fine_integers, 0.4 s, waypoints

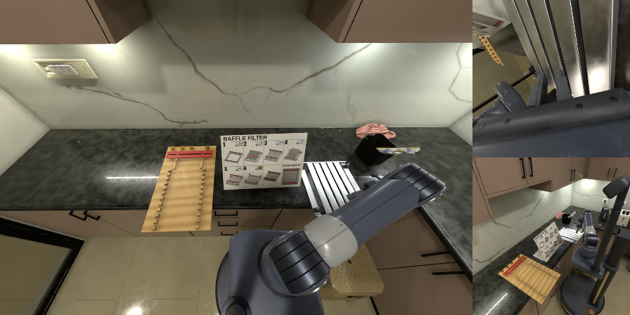R 339 -401 69, -6 74 -67, 2 -67 -74, 16. Base. Head 0 52. Camera 16 151 787, 62 0 -78, 0 -100 0
33931,-40094,6948,-23013,-553,530,1609,0,0,0,-2,8993

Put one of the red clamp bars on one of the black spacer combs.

33499,-40605,8178,-24038,-751,920,1609,15,2,0,-7,8981
